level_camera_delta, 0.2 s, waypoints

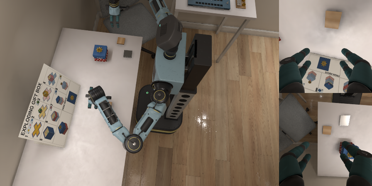R -129 1098 948, 0 100 0, -5 0 -100, 81, tips 18 -48 131, 19 49 131, -19 48 131, -19 -48 131. L -252 1186 429, -27 94 22, -6 22 -97, 79, tips 19 48 131, 19 -47 131, -19 -48 131, -19 48 131. Base. Camera 2118, 2 93 37, 100 -2 0

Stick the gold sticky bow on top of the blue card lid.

done
